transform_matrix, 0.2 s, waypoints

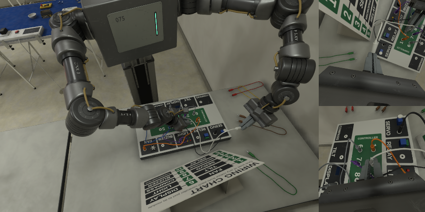R 413 114 69, -4 69 -72, 100 5 0, 11. L 580 285 179, 1 -42 -91, -100 -1 -1, 2. Base. Camera 774 -129 831, -55 15 -82, 36 93 -6
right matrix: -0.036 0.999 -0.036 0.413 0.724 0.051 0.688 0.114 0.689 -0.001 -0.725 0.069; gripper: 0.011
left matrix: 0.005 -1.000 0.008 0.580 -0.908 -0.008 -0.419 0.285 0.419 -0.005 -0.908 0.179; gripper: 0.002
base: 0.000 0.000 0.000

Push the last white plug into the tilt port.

right matrix: -0.037 0.999 -0.033 0.413 0.727 0.050 0.685 0.114 0.686 0.001 -0.728 0.057; gripper: 0.000
left matrix: 0.006 -1.000 0.008 0.581 -0.908 -0.009 -0.419 0.286 0.419 -0.005 -0.908 0.179; gripper: 0.000
